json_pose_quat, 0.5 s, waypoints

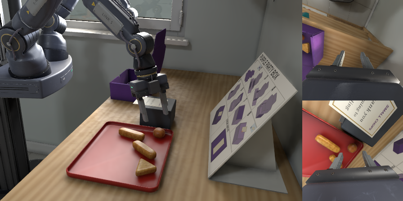R 569 -463 82, 25 -13 -96, 90 40 18, 61. L 498 219 109, 17 -1 -99, 1 100 0, 50. Base. Camera 509 -1215 437, 5 92 -38, 100 -4 5
{"right": {"position": [0.569, -0.463, 0.082], "rotation": [0.140, 0.549, 0.824, 0.016], "gripper": 0.061}, "left": {"position": [0.498, 0.219, 0.109], "rotation": [0.086, 0.005, 0.996, -0.003], "gripper": 0.050}, "base": [0.000, 0.000, 0.000]}

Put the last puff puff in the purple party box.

{"right": {"position": [0.570, -0.469, 0.075], "rotation": [0.132, 0.223, 0.965, 0.025]}, "left": {"position": [0.499, 0.219, 0.109]}}
